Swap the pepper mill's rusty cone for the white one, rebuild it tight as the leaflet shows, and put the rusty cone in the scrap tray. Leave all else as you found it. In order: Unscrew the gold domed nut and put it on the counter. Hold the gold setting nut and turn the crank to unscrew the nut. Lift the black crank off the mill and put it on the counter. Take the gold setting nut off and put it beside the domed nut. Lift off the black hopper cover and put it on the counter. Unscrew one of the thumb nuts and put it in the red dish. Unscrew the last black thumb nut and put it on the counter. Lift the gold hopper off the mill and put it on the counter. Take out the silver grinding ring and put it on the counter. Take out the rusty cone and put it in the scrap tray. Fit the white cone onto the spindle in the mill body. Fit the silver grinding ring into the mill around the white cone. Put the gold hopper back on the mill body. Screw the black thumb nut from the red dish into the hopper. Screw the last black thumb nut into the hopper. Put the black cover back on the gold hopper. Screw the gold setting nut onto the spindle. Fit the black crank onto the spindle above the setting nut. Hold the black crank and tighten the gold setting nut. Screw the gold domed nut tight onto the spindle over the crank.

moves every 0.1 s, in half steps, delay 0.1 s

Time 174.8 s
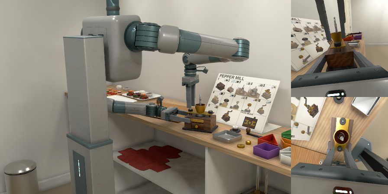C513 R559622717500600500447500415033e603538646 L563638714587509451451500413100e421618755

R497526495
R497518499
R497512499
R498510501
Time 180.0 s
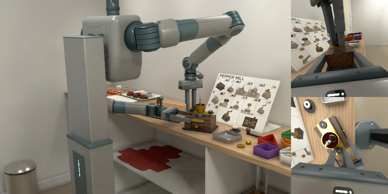C513 R559628716500600500408500462025e599508662 L563638714587509451451500413100e421618754

hold
hold
hold
R499498498500500500514
R499498498500500500505
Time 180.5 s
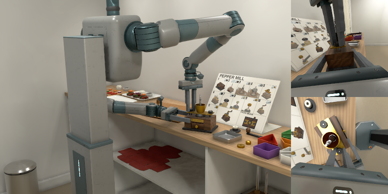C513 R559628716500600500408500460025e599508662 L563638714587509451451500413100e421618755

hold
hold
R499498498500508500500
R499498498500546500500
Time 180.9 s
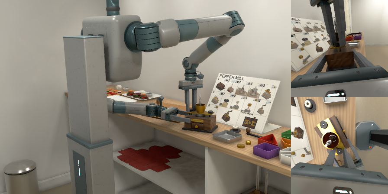C513 R559628716500600500408500460030e599508662 L563638714587509451451500413100e421618755

R499498498500590500500
R497498499500624500500e506520490
R497500499502640499500e506522490
R496500498500646500500e506522490
